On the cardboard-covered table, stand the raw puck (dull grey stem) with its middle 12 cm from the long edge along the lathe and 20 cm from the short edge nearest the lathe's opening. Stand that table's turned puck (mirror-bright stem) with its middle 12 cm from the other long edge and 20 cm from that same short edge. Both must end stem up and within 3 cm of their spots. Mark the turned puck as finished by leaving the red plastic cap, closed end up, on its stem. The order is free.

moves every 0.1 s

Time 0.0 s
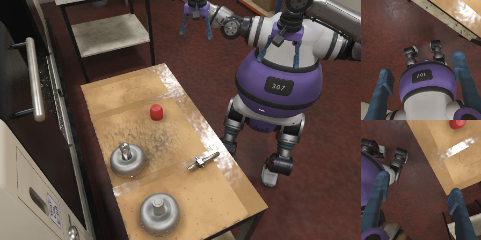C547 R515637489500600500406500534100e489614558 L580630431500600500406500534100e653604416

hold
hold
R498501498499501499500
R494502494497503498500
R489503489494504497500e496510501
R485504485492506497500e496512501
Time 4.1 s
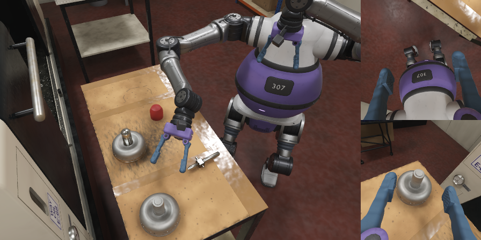C547 R491674359470550419406500534080e488649482 L580629431500600500406500534100e653604416

R498511495
R497515492
R495519489
R494522486
R494523484
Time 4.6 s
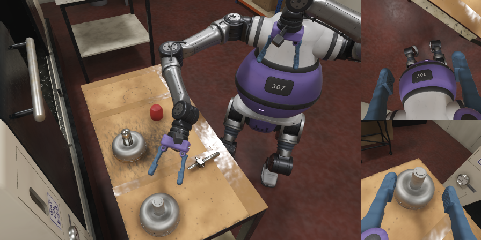C547 R488684353471550419406500534080e491653478 L580629431500600500406500534100e653604416

R494523482
R493521481
R492520480
R492517481
R493515482
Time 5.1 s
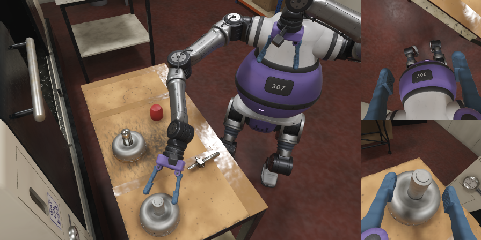C547 R484695343471550419406500534080e499657468 L580629431500600500406500534100e653604416

R495513484
R496511487
R496507491
R497503494
hold
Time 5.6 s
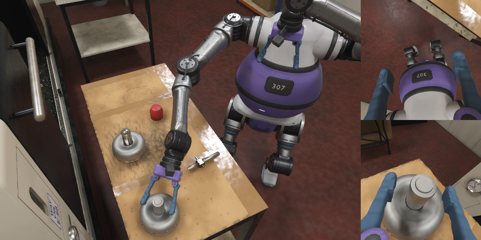C547 R482699337470550419406500534080e508660461 L580629431500600500406500534100e653604416

hold
hold
R500500500500500500460
R500500500500500500460
R500500500500500500460
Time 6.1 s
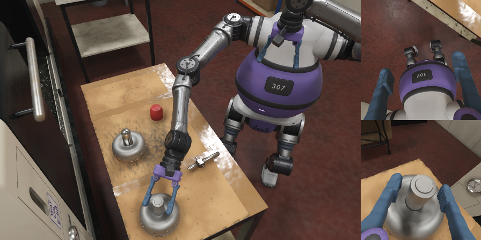C547 R482699337470550419406500534050e508660461 L580629431500600500406500534100e653604416

R500500500500500500460
R500500500500500500460
hold
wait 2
R500498500
R500496500
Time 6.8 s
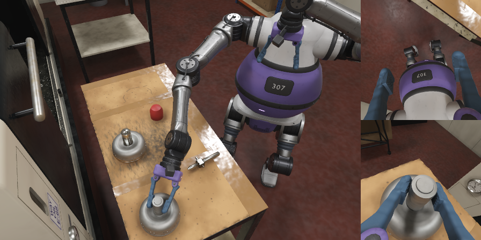C547 R482699337471550419406500534033e508660461 L580630431500600500406500534100e653604416

R500491500
R500486499
R501483499
R501483500
R500489501
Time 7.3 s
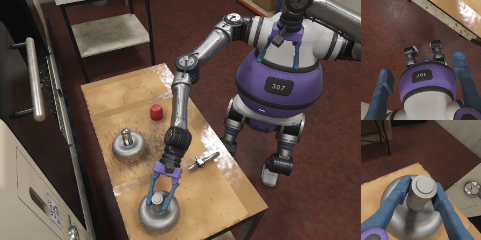C547 R482693337470550419406499534033e507657461 L580630431500600500406500534100e653604416

R500494501
hold
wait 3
R500496501
hold
hold
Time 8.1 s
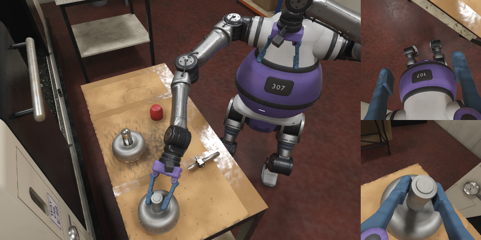C547 R482693337470550419406499534033e507657462 L580630431500600500406500534100e653604416

hold
R501495501
R501492501
R499488502500501500500
R498485504500502500500
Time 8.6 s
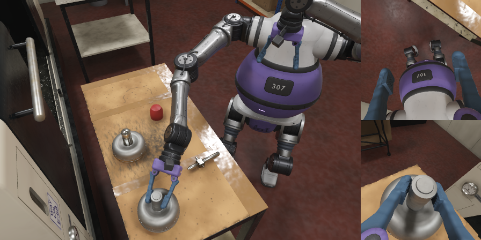C547 R482690338470550419406500535033e506655462 L580630431500600500406500534100e653604416

R498481506499503500500
R498477507499503500500
R497471509500503500500
R496468511500503500500
R493466515500504500500
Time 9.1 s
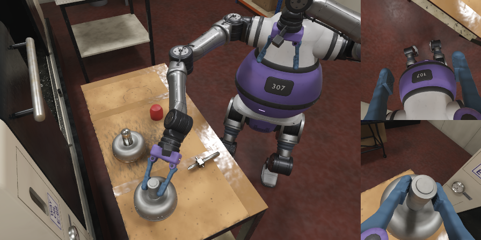C547 R480677342465550421409500541033e501649466 L580630431500600500406500534100e653604416

R490467521500504500500
R487468527499505500500
R484471532499505500500
R482475536500505500500
R481478538500505500500
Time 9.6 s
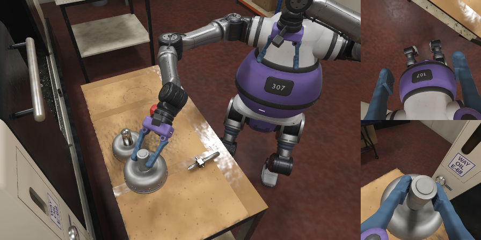C547 R471662359458550425413500549033e490643478 L580630431500600500406500534100e653604416

R480484540500505500500
R479489541500506500500
R479495542500506500500
R479497542500505500500
R479496543500505500500
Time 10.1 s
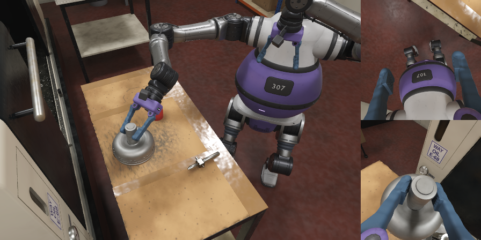C547 R459659381450550429418500558033e481642497 L580630431500600500406500534100e653604416

R479495543500506500500
R480496542500506500500
R479498542500506501500
R478499543500506500500
R479499543500505500500
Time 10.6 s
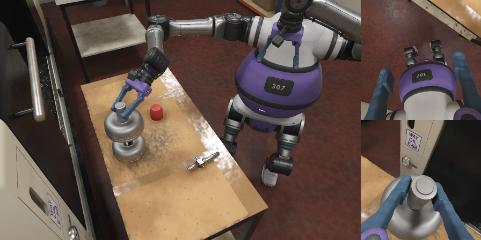C547 R448658404443550435425500566033e476643517 L580630431500600500406500534100e653604416

R481498543500505500500
R482498543500506500500
R482499544500506500500
R481501545500506500500
R481502545500505500500
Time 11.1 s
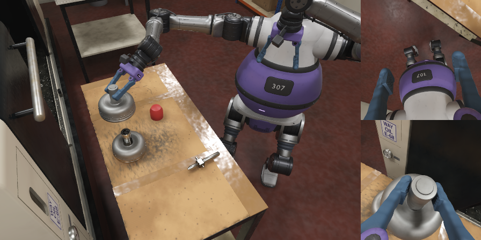C547 R437659428436550441432500574033e477644537 L580630431500600500406500534100e653604416

R480502545500505500500
R480502546500506501500
R480503546500506501500
R481504546500506500500
R482507545500505500500
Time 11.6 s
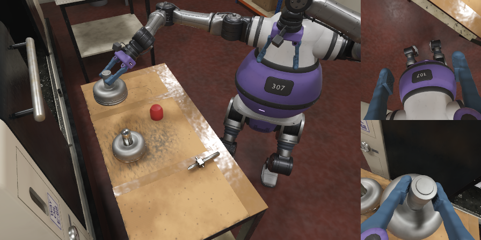C547 R425662453430550448440500580033e482646557 L580630431500600500406500534100e653604416

R483511542500505500500e514505528 Le501500500
R485515540500506500500
R487519535500506500500
R488525530501505500500
R491529524501505500500
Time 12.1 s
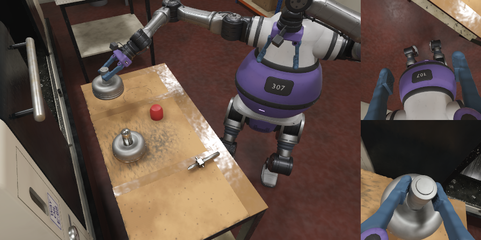C547 R417674472426550455449500586033e489647570 L580630431500600500406500534100e653604416

R494531519500505500500
R497531513500504500500e502503503 Le500500500
R498529509500504499500e500504499
R499525506500504499500e498502496
R500522504500503500500e498502496
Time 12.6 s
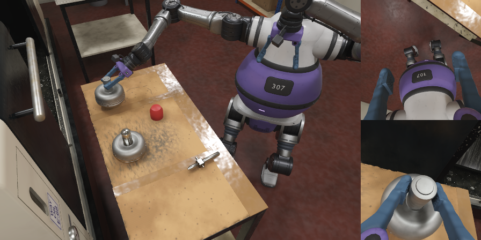C547 R415689477423550461455500589033e490648571 L580630431500600500406500534100e653604416

R500516503500502500500
R500512502500502500500
R501508501
R501505501
hold
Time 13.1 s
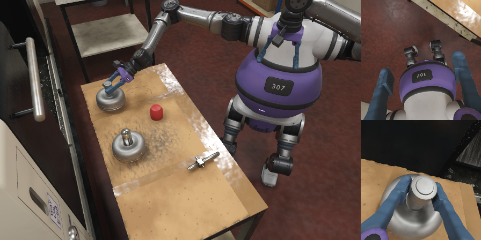C547 R414697478422550463457500590033e489648570 L580630431500600500406500534100e653604416

hold
hold
R501498500
R501500500
R501501500
R502501501
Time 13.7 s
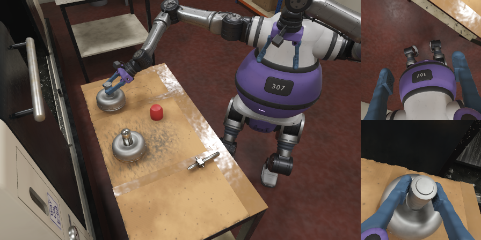C547 R414698478422550463457500590033e488648569 L580630431500600500406500534100e653604416

R502500501
R501500500
hold
R501500500
hold
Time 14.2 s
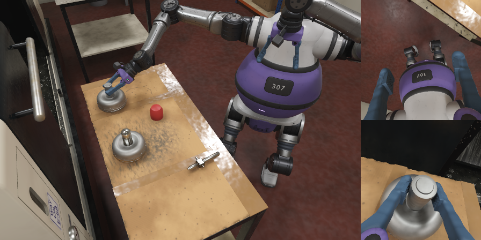C547 R414699478422550463457500590033e488648569 L580630431500600500406500534100e653604416

R501500500
R500501500
R501501501
R501498500
hold
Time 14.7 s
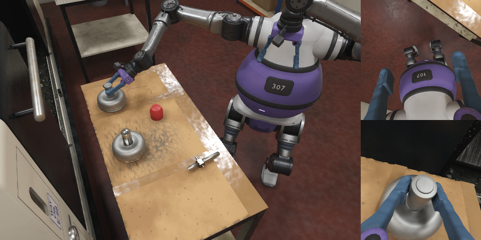C547 R415699478421550463457500590033e488648569 L580630431500600500406500534100e653604416

R500498500500500500500
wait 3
R500500500500500500540
R500501500500500500540
R501501501500500500540
R501501501500500500540
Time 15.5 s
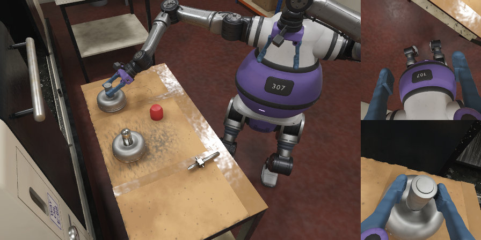C547 R414699478422550463457500590060e488648569 L580629431500600500406500534100e653604416

R500501501500500500525
hold
hold
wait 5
R500501499
hold
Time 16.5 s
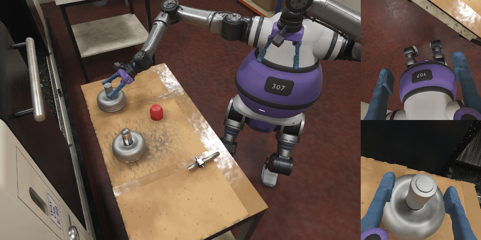C547 R414699478422550463457500590085e488648569 L580630431500600500406500534100e653604416

R500501500
hold
hold
R502496501
R504492501
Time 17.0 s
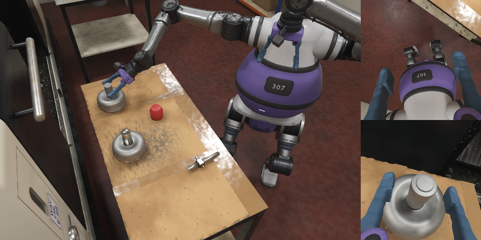C547 R415698478421550463457500590085e488648569 L580630431500600500406500534100e653604416

R506485502
R508478502500500499500
R510472500502500497500
R512468495503499495500
R512469484504497492500
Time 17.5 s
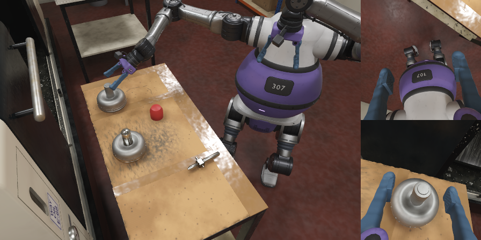C547 R420684477425555464456499590085e490647572 L580629431500600500406500534100e653604416

R512474472506497490500
R514484463507497489500
R517493460507496489500
R518498459506496490500
R519500459506497490500
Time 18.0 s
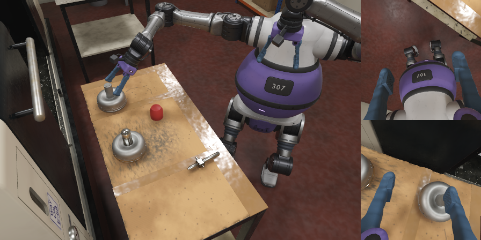C547 R429678457440573467450498586085e481646555 L580629431500600500406500534100e653604416

R520501459506497490500
R521501460506497489500
R521502461506497489500e492495455
R519503462507496490500e495494454
R518505463507496490500e498494455
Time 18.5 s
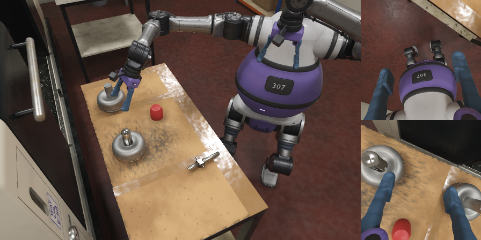C547 R441680435459587474444498583085e476644530 L580630431500600500406500534100e653603415

R517505463506497490500
R516502463505497490500
R516501465505497491500
R514501469505497492500
R511501474504498493500
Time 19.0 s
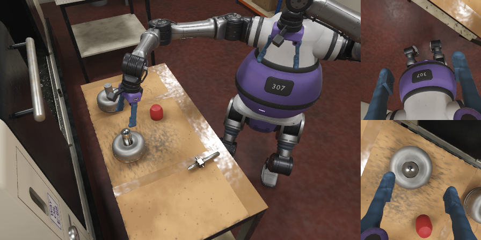C547 R449681417476596482439499579085e478642506 L580629431500600500406500534100e653604416

R508501482502499496500
R506500489501499498500
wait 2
R500500500500500500500
R500500500
R500501500
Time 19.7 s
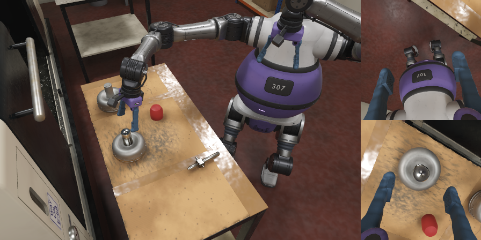C547 R451681413480597484438500579085e480641499 L580629431500600500406500534100e653604416

R499505500
R499511499
R497517499
R497521498
R497523497
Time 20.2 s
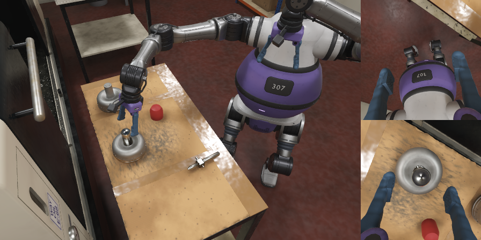C547 R450687412479597484438500579085e480644498 L580629431500600500406500534100e653604416

R497522496
R496522496
R497522496
R498518497
R498512498
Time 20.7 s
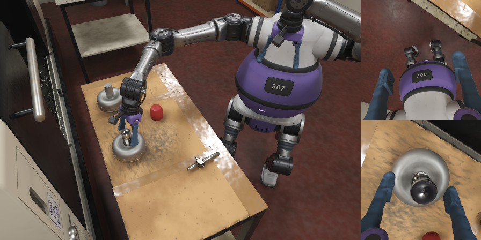C547 R449699410480597484438500579085e481648496 L580630431500600500406500534100e653604416

R499506499
hold
hold
R499500500500500500460
R499500500500500500460
R500500500500500500460
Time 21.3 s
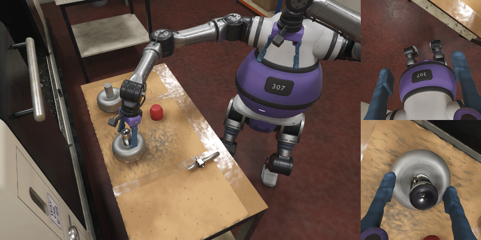C547 R448701410479597484438500579075e481649496 L580629431500600500406500534100e653604416

R501500500500500500460
R500500500500500500460
R500500500500500500460
R500500500500500500460
R500500500500500500490
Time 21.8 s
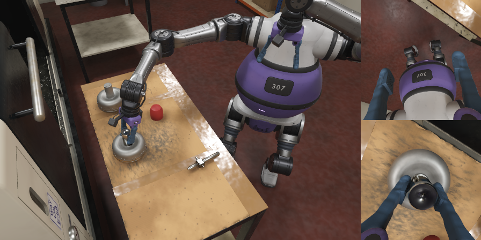C547 R448701410479597484438500579035e481649496 L580629431500600500406500534100e653604416

R500500500500500500490
R500500500500500500490
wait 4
R500497500
R500493500
R500487501
R500479503
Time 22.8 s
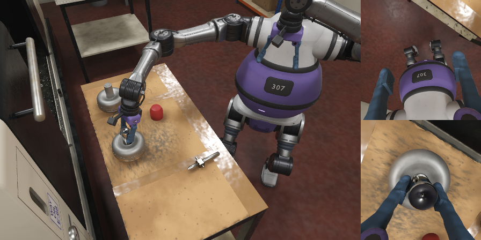C547 R448699410480597484438500579035e481648496 L580630431500600500406500534100e653604416

R501474506
R502469510
R504468515500501500500
R506470522500502500500
R509473529500502500500
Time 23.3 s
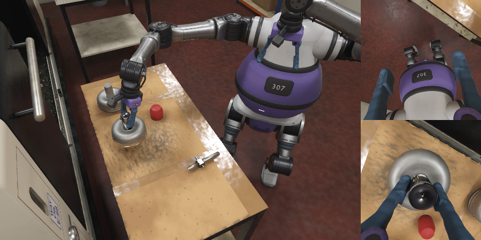C547 R450684419479597485440500580035e479643503 L580630431500600500406500534100e653604416

R510475534500503500500
R510480537500503500500
R509485538500503500500
R510490540500503500500
R511492542500503499500
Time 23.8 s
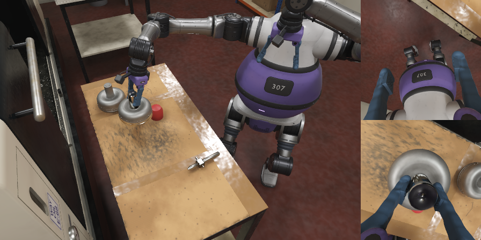C547 R455677439478596486444500583035e476642523 L580630431500600500406500534100e653604416

R511492542500502499500
R510492542500502500500
R510495541500503500500
R510498541500503500500
R509500540501503500500
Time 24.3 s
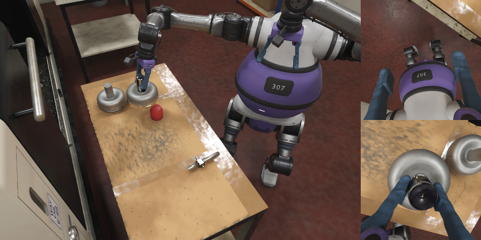C547 R460675462477596486449500586035e478644544 L580630431500600500406500534100e653604416

R508501539501503499500
R509501539500503499500
R511501540500503500500e516507537
R512503540500503500500e518509536 Le500502500
R511507539e521509536
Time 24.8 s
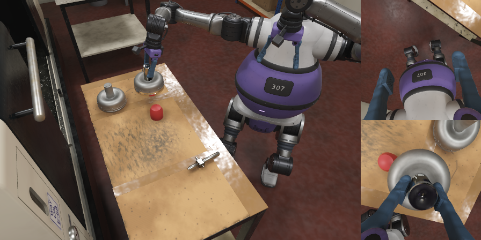C547 R464677482477596488453500588035e486648565 L580630431500600500406500534100e653605416

R510510537500502500500e523507536
R509512535501503500500e523506532
R507516532501503500500e524506530
R506520527500503500500e524505527
R505523521e520504519
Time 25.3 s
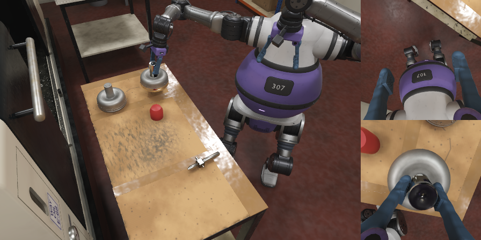C547 R468688501476596489458500591035e499651582 L580630431500600500406500534100e653604415

R504523514e515503514
R504521509e511501510
R504517506e507502505
R502510503e504501503
R501504502
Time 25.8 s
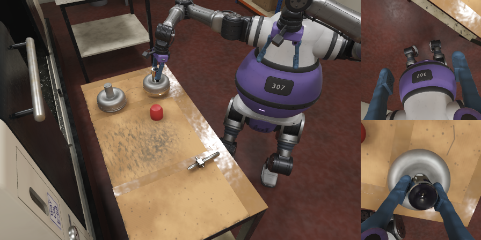C547 R469699505476596489458500591035e504652588 L580629431500600500406500534100e653604415

hold
R501498500
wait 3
R500498500
R500499500
R500500500
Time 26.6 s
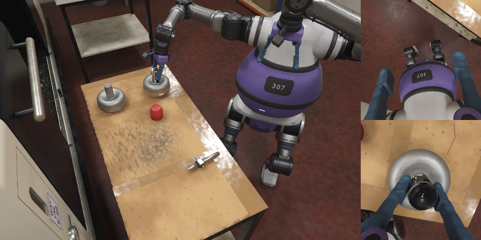C547 R469700505476597489458500591035e505652588 L580630431500600500406500534100e653604415

R500501500
R501501500
R501500501
R501499501
R501499501
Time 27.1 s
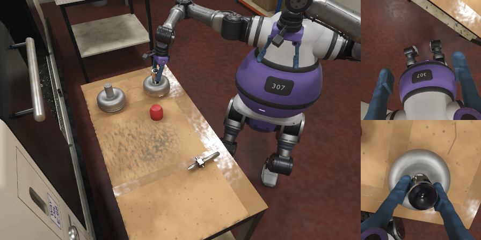C547 R469701505476597489458500591035e505652588 L580630431500600500406500534100e653604415

R501499500
R500499500
R500499500
R501500500
R501501500
R500498500
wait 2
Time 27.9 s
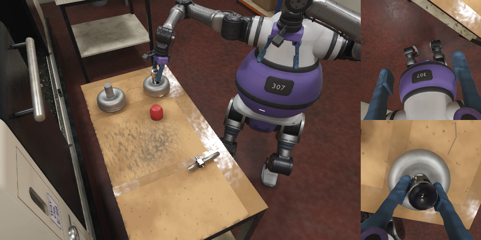C547 R469701505476597489458500591035e505652588 L580630431500600500406500534100e653604415

R501498500
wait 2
R500500500500500500540
R500500500500500500540
R501500500500500500540
R500500500500500500536
R500500501
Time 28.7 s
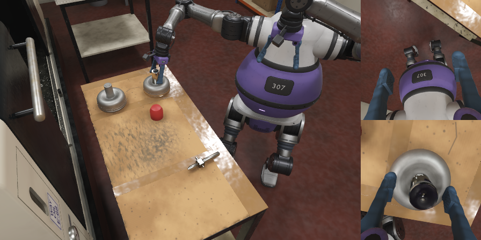C547 R469701505476596489458500591087e505651588 L580630431500600500406500534100e653604415

hold
hold
hold
R500496500
R500491501
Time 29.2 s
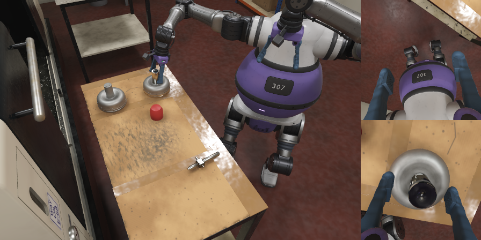C547 R469700505476596489458500591087e505651588 L580630431500600500406500534100e653604415

R500484500
R499477500
R498470498501500498500e492501494
R498467495501500497500e487502489
R500472485502500497500
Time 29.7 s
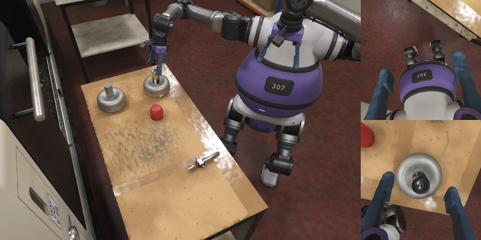C547 R469686504479597490458500591087e502651585 L580630431500600500406500534100e653604415

R501479475502500496500
R502489468502500495500
R503496464503500495500
R505500463503500495500
R505502462502500495500
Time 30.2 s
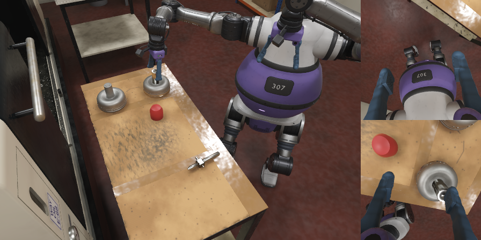C547 R471681485488599495458500591087e487647567 L580630431500600500406500534100e653604416

R504504462502500496500
R503506461502500496500
R502510461501500495500
R502516463501500495500
R503520468502500496500
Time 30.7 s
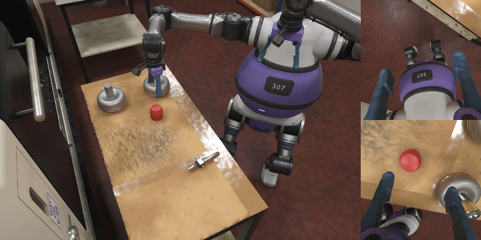C547 R473687464497600499458500591087e478645546 L580629431500600500406500534100e653604416

R502523474502500496500
R501523484
R500522493e499500496
R499517497e499499500
R499512499e499500501
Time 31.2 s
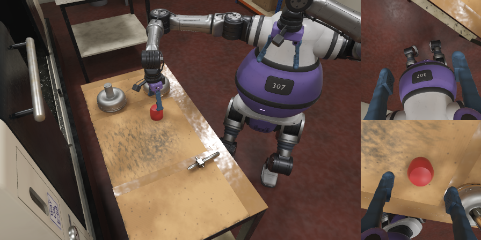C547 R473699458500600501458499591087e477646538 L580629431500600500406500534100e653604415

R500506500e499501501
R500501500e499501501
Re500500501
hold
hold
R500504500
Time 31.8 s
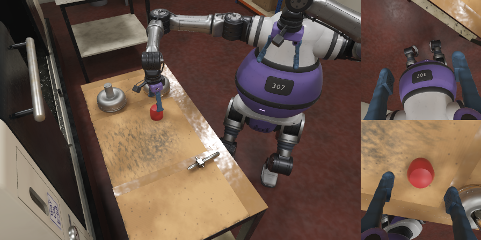C547 R473699458500600500458500591087e477646538 L580629431500600500406500534100e653604415

R501509500
R501515500
R500518500
R500520500
R501520500
